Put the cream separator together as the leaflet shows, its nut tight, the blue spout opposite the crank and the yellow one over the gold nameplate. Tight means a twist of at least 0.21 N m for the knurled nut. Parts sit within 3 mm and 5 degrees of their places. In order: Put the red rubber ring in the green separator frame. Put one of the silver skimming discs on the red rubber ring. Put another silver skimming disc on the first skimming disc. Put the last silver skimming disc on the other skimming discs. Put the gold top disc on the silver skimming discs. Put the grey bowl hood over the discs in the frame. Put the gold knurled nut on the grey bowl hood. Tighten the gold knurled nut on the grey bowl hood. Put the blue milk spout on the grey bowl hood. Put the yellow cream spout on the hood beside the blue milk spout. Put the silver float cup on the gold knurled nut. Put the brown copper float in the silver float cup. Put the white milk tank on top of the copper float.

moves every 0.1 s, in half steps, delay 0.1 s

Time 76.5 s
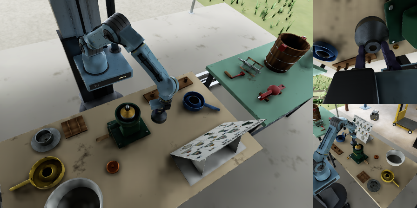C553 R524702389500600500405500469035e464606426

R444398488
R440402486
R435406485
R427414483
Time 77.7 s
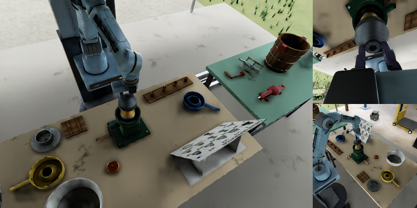C553 R485672381500600500405500469035e438588438

R500548500
R500538500
R500530500
R500520500
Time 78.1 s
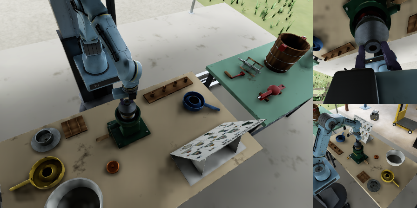C553 R485681381500600500405500469035e439590435

R500512500
hold
hold
hold
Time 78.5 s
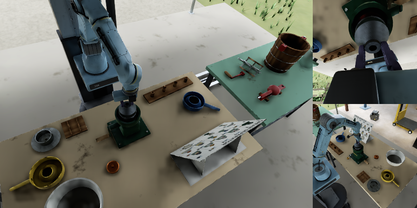C553 R485684381500600500405500469035e440590434

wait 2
R500500500
R500504500
hold
R502506500
R502512500
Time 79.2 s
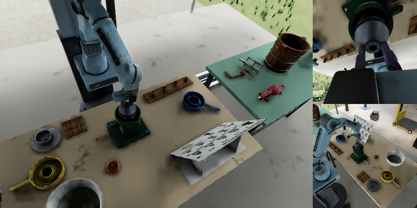C553 R485684381500600500405500469035e440591434

R500520500
R500522500
R500520502
R500514500
